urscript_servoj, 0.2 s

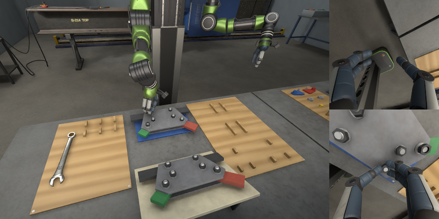R joints 10 17 62 21 -108 35, 517 -266 52, 8 -5 -100, 71 -70 9, 7, tips 0 -12 143, 12 12 145, -12 12 145. L joints 52 -6 108 40 -97 101, 349 453 164, -1 0 -100, 83 -56 0, 55, tips 0 37 146, 12 -35 146, -12 -36 146. Torso joints 843. Base. Camera 1085 -387 537, -73 25 -63, 29 96 4
servoj([0.1796, 0.2967, 1.0881, 0.3625, -1.8786, 0.6125]) # right
rq_move(242) # right
set_thumb([0.000, -0.012, 0.143]) # right
set_index([0.012, 0.012, 0.145]) # right
set_middle([-0.012, 0.012, 0.145]) # right
servoj([0.9114, -0.0988, 1.8850, 0.7008, -1.7009, 1.7567]) # left
rq_move(144) # left
set_thumb([0.000, 0.037, 0.146]) # left
set_index([0.012, -0.035, 0.146]) # left
set_middle([-0.012, -0.036, 0.146]) # left
set_torso([0.843])
set_base([0.000, 0.000, 0.0000])

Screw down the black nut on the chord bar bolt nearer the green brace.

servoj([0.2414, 0.2084, 1.2054, 0.6113, -1.6426, 1.1197]) # right
rq_move(255) # right
set_thumb([0.000, 0.005, 0.136]) # right
set_index([0.012, 0.000, 0.140]) # right
set_middle([-0.012, -0.001, 0.140]) # right
servoj([0.9108, -0.0997, 1.8864, 0.7004, -1.7006, 1.7571]) # left
rq_move(143) # left
set_base([0.000, 0.000, -0.0005])
